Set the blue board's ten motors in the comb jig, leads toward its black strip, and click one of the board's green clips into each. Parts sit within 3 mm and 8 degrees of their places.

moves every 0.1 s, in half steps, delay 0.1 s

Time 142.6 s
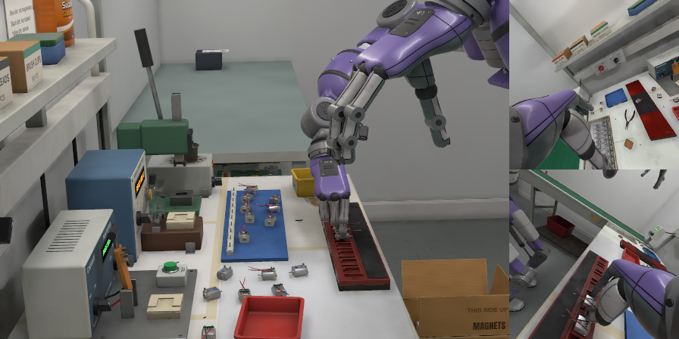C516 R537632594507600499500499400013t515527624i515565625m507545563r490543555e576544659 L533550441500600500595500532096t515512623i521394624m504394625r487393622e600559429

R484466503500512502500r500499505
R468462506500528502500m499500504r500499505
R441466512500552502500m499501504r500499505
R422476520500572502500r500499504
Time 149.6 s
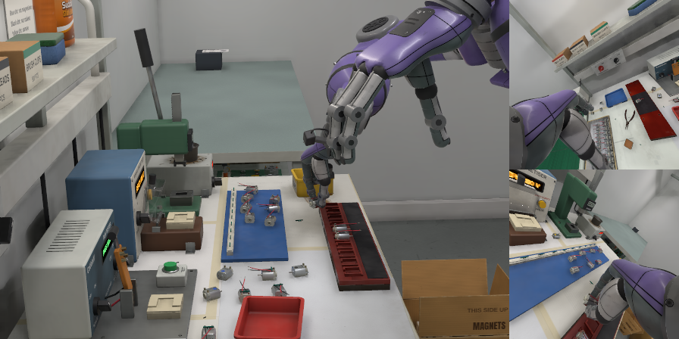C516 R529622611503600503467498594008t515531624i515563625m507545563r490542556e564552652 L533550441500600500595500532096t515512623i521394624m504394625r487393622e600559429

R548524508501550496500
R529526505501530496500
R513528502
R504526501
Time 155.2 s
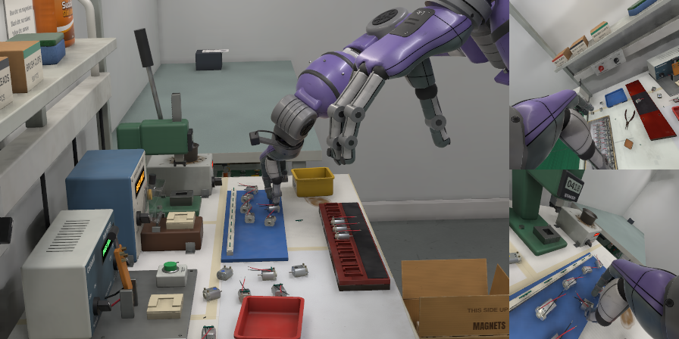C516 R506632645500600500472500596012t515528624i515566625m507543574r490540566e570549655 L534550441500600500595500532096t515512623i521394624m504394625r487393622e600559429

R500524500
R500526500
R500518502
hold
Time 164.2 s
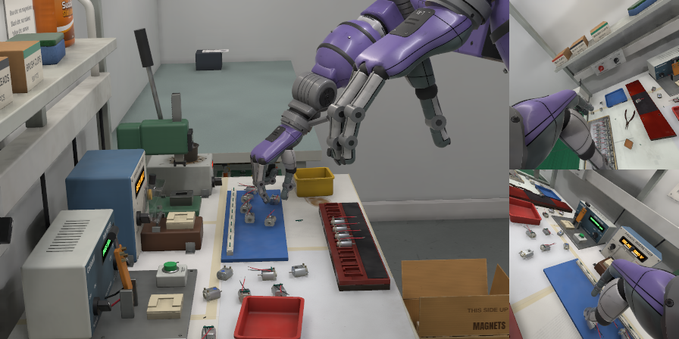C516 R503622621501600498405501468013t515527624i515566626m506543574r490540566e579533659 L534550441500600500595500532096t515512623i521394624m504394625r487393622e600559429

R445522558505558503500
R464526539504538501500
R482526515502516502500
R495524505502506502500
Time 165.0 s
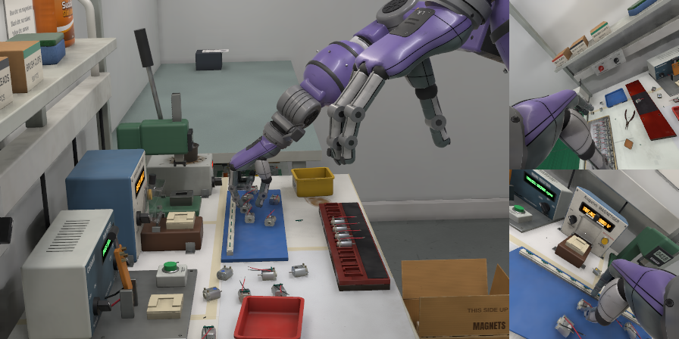C516 R493630631500600500400500504013t515527624i515566626m506543574r490540566e576543659 L534550441500600500595500532096t515512623i521394624m504394625r487393622e600559429

hold
R500506500500496500500
R498512500500494500500
R498512500
R500504500500498500500
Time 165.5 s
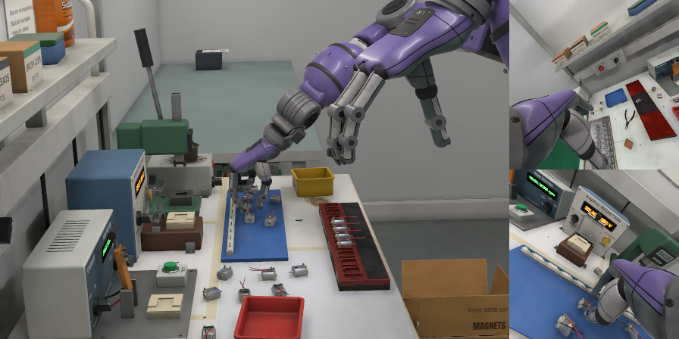C516 R493631631500600500400500502013t515527624i515566626m506543574r490540566e575544658 L534550441500600500595500532096t515512623i521394624m504394625r487393622e600559429

R500500500
hold
hold
R500512500
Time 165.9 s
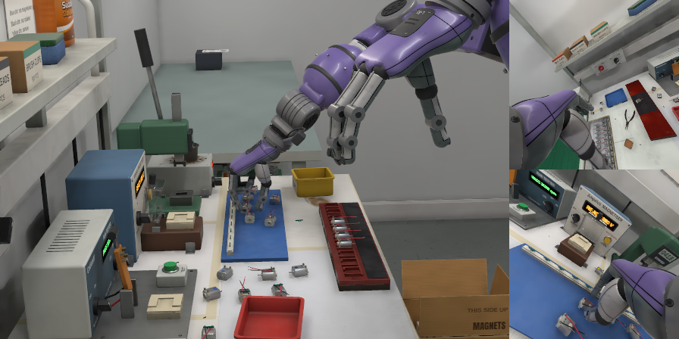C516 R493631631500600500400500501013t515527624i515566626m506543574r490540566e575544658 L534550441500600500595500532096t515512623i521394624m504394625r487393622e600559429

R500524500
R502526500
R500518500
R500510500
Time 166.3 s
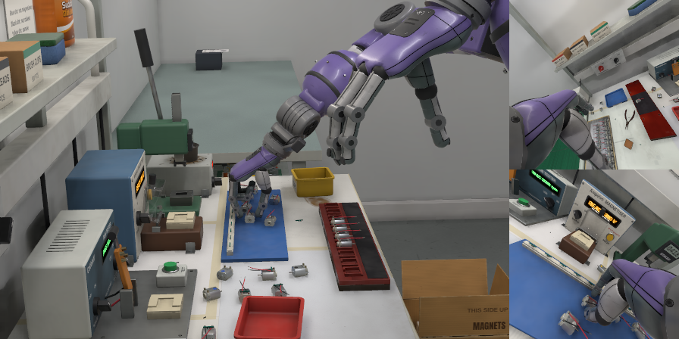C516 R493636631500600500400500501013t515527624i515566626m506543574r490540566e575547658 L533550441500600500595500532096t515512623i521394624m504394625r487393622e600559429

hold
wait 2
Rt499504500i500494500
hold
Rt500504500i501494500
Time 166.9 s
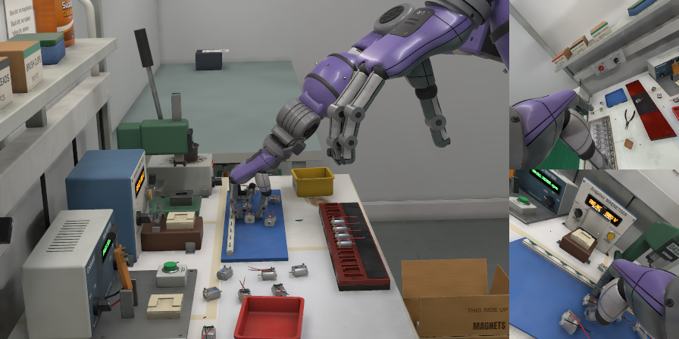C516 R493636631500600500400500501010t515529624i515563626m506543574r490540566e575547658 L534550441500600500595500532096t515512623i521394624m504394625r487393622e600559429

Rt501502500i501496499
Rt501506498i501492497m500500499r500500499
Rt501511497i501489496m500500497r500500497
Rt501512496i501489496
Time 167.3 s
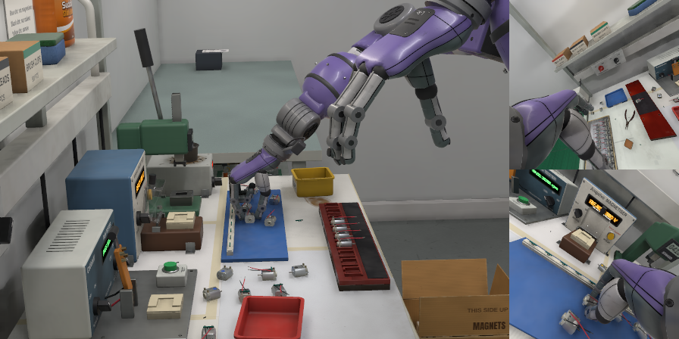C516 R493636631500600500400500501008t515529624i516561625m506543573r490540565e575547658 L533550441500600500595500532096t515512623i521394624m504394625r487393622e600559429

Rt501513497m500500497r500500497
Rt501512497i502489497m500500497r500500497
Rm500500497
Rm500500497r500500497
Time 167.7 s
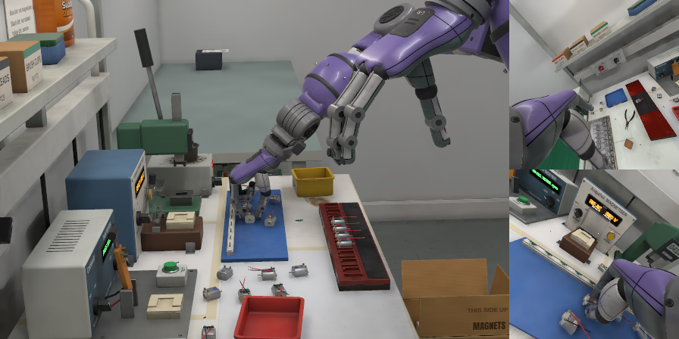C516 R493636631500600500400500501008t515530624i516561625m507543569r490541561e575547658 L533550441500600500595500532096t515512623i521394624m504394625r487393622e600559429

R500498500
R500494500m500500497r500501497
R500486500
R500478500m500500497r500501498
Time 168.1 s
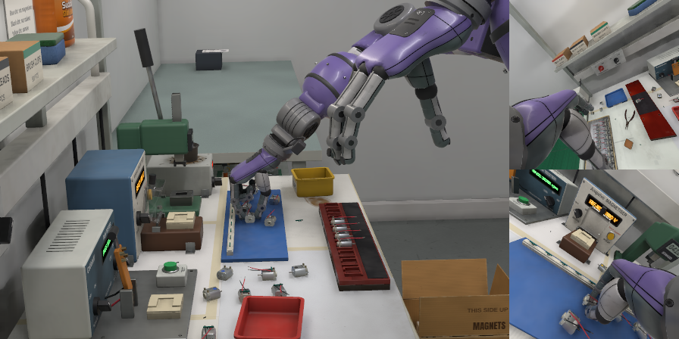C516 R493636631500600500400500501008t515530624i516561626m507544566r490541558e575546658 L533550441500600500595500532096t515512623i521394624m504394625r487393622e600559429

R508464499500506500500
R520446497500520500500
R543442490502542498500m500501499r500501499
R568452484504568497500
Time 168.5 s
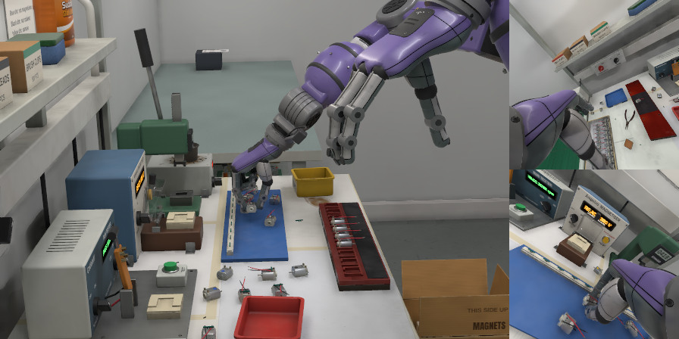C516 R495629631500600500400500507008t515530624i516561626m507544563r490542556e576541659 L533550441500600500595500532096t515512623i521394624m504394625r487393622e600559429

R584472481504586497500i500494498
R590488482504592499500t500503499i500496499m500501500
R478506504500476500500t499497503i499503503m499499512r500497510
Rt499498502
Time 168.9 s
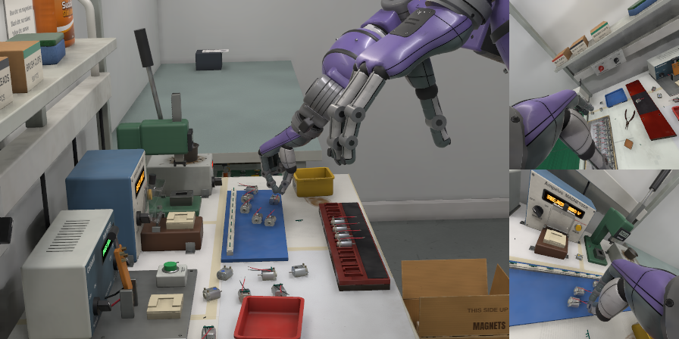C516 R510622628501600502418500558000t516539622i517551623m507545563r490543556e578537659 L534550441500600500595500532096t515512623i521394624m504394625r487393622e600559429

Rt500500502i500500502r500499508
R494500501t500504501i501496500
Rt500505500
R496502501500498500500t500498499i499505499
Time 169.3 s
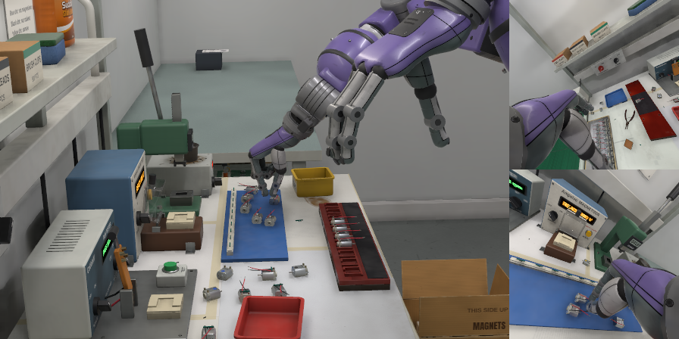C516 R503623629501600502406500535000t515538625i517553626m506543575r490540566e578536659 L533550441500600500595500532096t515512623i521394624m504394625r487393622e600559429

R486510502498488500500t500491499i498511499
R476516502498478500500t500488500i498516501
R472518505498474502500t500491500i499510500
R476518504498476502500
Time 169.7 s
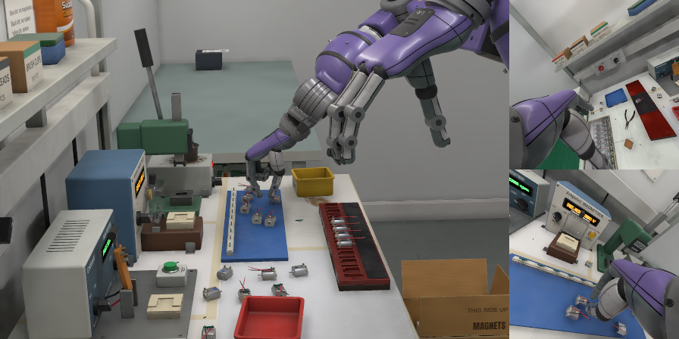C516 R500625629501600501403500525009t515530625i515564626m506544575r490540566e577538659 L534550441500600500595500532096t515512623i521394624m504394625r487393622e600559429

R486520502498486500500
R496520501
R500516500
R500510500
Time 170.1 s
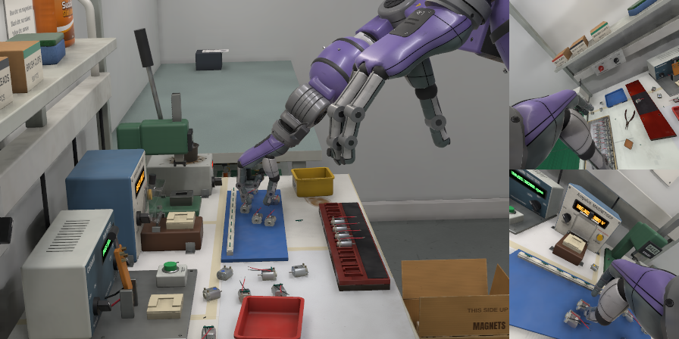C516 R498629630500600500401500516012t515528624i515566625m506544575r490540566e577541659 L533550441500600500595500532096t515512623i521394624m504394625r487393622e600559429

hold
hold
R496508499500494500500
R494514499500490500500
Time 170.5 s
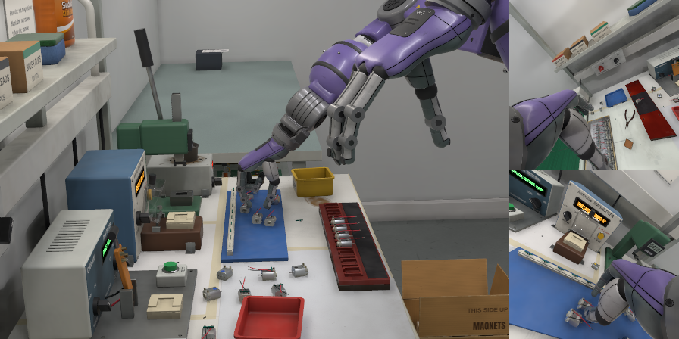C516 R497630630500600500401500517012t515528624i515566625m506544575r490540566e576541659 L533550441500600500595500532096t515512623i521394624m504394625r487393622e600559429

hold
hold
R500500500
hold
R498502500
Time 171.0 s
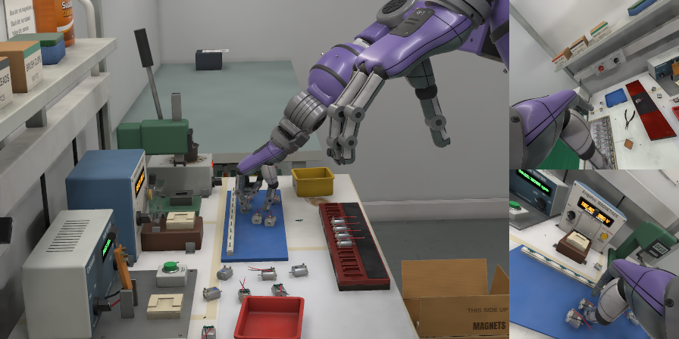C516 R497631630500600500401500512012t515528624i515566625m506544575r490540566e576543659 L534550441500600500595500532096t515512623i521394624m504394625r487393622e600559429

R496508501
R494514501
R494516501
R494512501
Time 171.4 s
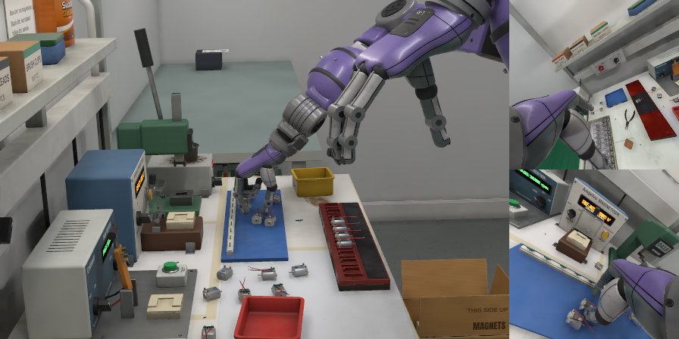C516 R496633630500600500401500512012t515528624i515566625m506544575r490540566e576544658 L534550441500600500595500532096t515512623i521394624m504394625r487393622e600559429

R490506502
R486504502
R492508501
R502514500
